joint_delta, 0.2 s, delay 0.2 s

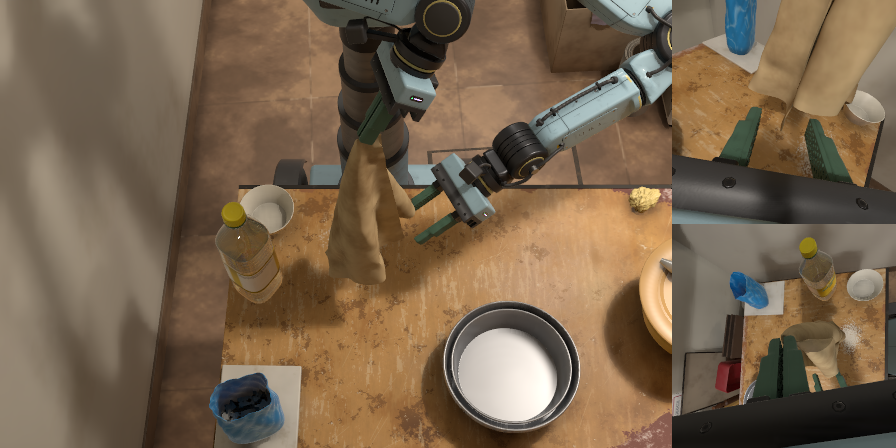R joints 134 -9 -109 78 -69 102 -26, 421 22 454, 34 -48 -81, -94 -24 -26, 2. L joints 53 59 -84 120 59 -13 2, 416 89 167, 42 -80 -43, -89 -46 0, 45. Torso joints 387. Camera 1078 71 1468, -45 -8 -89, -4 100 -7

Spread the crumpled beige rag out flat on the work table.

R499499500500500499502498 L614433372418873548148500 T501
